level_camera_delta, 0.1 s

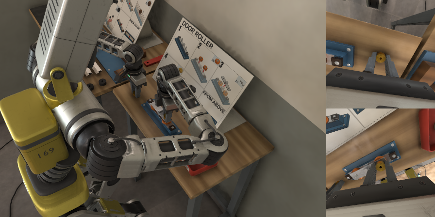R 27 904 779, -1 100 0, 29 0 -96, 24. L -104 955 952, 0 100 0, -54 0 84, 24. Base. Camera 970, 1 74 67, 100 -1 0

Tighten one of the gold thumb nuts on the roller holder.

R500500501500500499515 L500500500500500500494
